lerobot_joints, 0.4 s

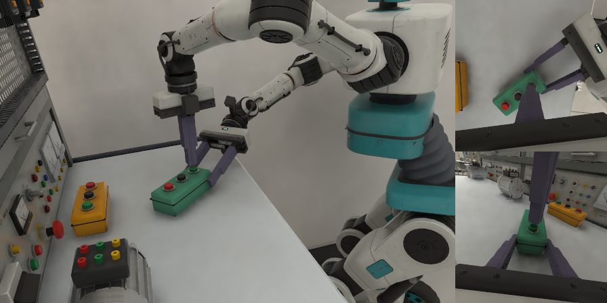R joints 70 -16 -95 60 -71 16 -39, 406 390 827, 2 93 -37, 100 -2 0, 65. L joints -24 120 18 106 114 -74 -7, 408 409 885, 0 0 -100, -50 -86 0, 0. Torso joints 254. Camera -115 1070 1259, 49 -77 -40, -86 -51 -8
{"right_j1.pos": 70.0, "right_j2.pos": -16.2, "right_j3.pos": -95.2, "right_j4.pos": 60.0, "right_j5.pos": -71.0, "right_j6.pos": 16.3, "right_j7.pos": -38.7, "right_grip.pos": 51, "left_j1.pos": -24.1, "left_j2.pos": 120.0, "left_j3.pos": 17.5, "left_j4.pos": 105.8, "left_j5.pos": 114.2, "left_j6.pos": -74.4, "left_j7.pos": -6.9, "left_grip.pos": 0, "t1.pos": 254.2}

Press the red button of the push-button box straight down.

{"right_j1.pos": 70.0, "right_j2.pos": -16.3, "right_j3.pos": -95.2, "right_j4.pos": 60.0, "right_j5.pos": -71.0, "right_j6.pos": 16.3, "right_j7.pos": -38.7, "right_grip.pos": 44, "left_j1.pos": -20.3, "left_j2.pos": 116.2, "left_j3.pos": 15.2, "left_j4.pos": 99.5, "left_j5.pos": 113.1, "left_j6.pos": -79.6, "left_j7.pos": -14.7, "left_grip.pos": 0, "t1.pos": 254.3}
